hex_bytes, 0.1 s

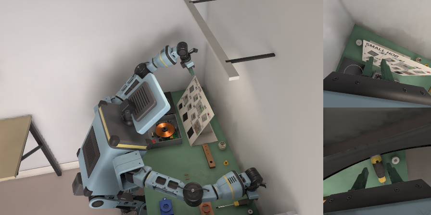R 362 1401 728, 1 100 -1, 11 -1 -99, 52. L 119 1101 1501, 28 96 9, 35 -1 -93, 22. Base. Camera 1454, -5 68 73, 100 8 0

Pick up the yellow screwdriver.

80080080080080080086C800800800800800800CCA800800800
